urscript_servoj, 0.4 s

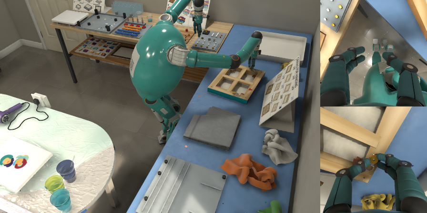R joints 95 36 -51 63 -109 100 151, 621 -120 864, 0 -1 -100, 30 95 -1, 14, tips 0 -16 145, 12 15 146, -12 15 146. L joints 122 71 -57 136 -56 97 7, 294 137 1052, 0 1 -100, -1 -100 -1, 40, tips 0 29 146, 12 -28 147, -12 -28 147. Torso joints 414. Base. Camera -265 -1660 2027, 9 74 -67, 98 -19 -7
servoj([1.6572, 0.6224, -0.8940, 1.1040, -1.9014, 1.7513, 2.6278]) # right
rq_move(227) # right
set_thumb([0.000, -0.016, 0.145]) # right
set_index([0.012, 0.015, 0.146]) # right
set_middle([-0.012, 0.015, 0.146]) # right
servoj([2.1337, 1.2362, -0.9951, 2.3748, -0.9782, 1.6912, 0.1266]) # left
rq_move(174) # left
set_thumb([0.000, 0.029, 0.146]) # left
set_index([0.012, -0.028, 0.147]) # left
set_middle([-0.012, -0.028, 0.147]) # left
set_torso([0.414])
set_base([0.000, 0.000, 0.0000])

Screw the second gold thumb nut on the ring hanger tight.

servoj([1.6887, 0.6388, -0.9642, 1.0898, -1.8408, 1.7131, 1.8001]) # right
rq_move(216) # right
set_thumb([0.000, -0.019, 0.145]) # right
set_index([0.012, 0.018, 0.147]) # right
set_middle([-0.012, 0.019, 0.147]) # right
servoj([2.1323, 1.2361, -0.9959, 2.3752, -0.9793, 1.6905, 0.1265]) # left
rq_move(173) # left
set_base([0.000, 0.000, -0.0001])
